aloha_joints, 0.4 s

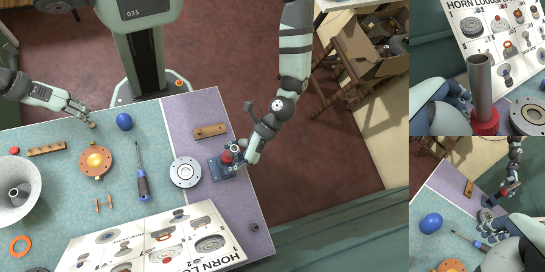R joints 155 2 -56 133 -65 -30 -82, 336 -282 199, 0 0 -100, 48 88 0, 81, tips 13 -10 103, 18 89 104, 3 89 105, -11 90 102. L joints 117 19 13 81 -33 -17 -4, 592 82 126, -23 -63 -74, -94 34 0, 33, tips 12 -8 105, 12 -71 106, 5 -36 62, -8 -34 55. Torso joints 679. Base. Camera 713 -121 807, -28 22 -93, 38 92 10
[2.048, 0.340, 0.230, 1.413, -0.568, -0.305, -0.078, 0.42, 0.012, -0.008, 0.105, 0.012, -0.071, 0.106, 0.005, -0.036, 0.062, -0.008, -0.034, 0.055, 2.704, 0.032, -0.971, 2.322, -1.136, -0.530, -1.428, 1.00, 0.013, -0.010, 0.103, 0.018, 0.089, 0.104, 0.003, 0.089, 0.105, -0.011, 0.090, 0.102, 0.679, 0.000, 0.000, 0.000]

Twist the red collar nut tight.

[2.164, 0.330, 0.225, 1.669, -0.399, 0.043, 0.042, 0.41, 0.012, -0.008, 0.105, 0.012, -0.071, 0.106, 0.005, -0.036, 0.062, -0.008, -0.033, 0.055, 2.704, 0.032, -0.970, 2.322, -1.136, -0.529, -1.428, 1.00, 0.013, -0.010, 0.103, 0.018, 0.089, 0.104, 0.003, 0.089, 0.105, -0.011, 0.090, 0.102, 0.679, 0.000, 0.000, 0.000]
